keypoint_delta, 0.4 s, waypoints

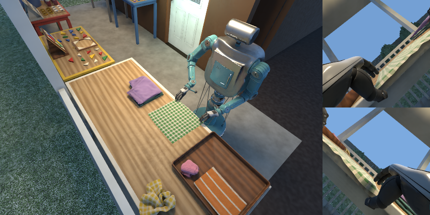R 208 1172 1075, -50 70 -51, -49 -72 -50, 52, tips 15 14 125, 21 80 126, 4 81 125. L 398 1163 826, -63 70 -34, 61 72 33, 52, tips 15 -13 125, 21 -80 125, 4 -80 125. Base. Camera 1970, 3 77 64, 100 -4 0

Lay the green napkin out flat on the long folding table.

R486500486499497498503504503t500501500i500500500 L483499491501500498501499498t500499499i500500500m500501500 B500500500
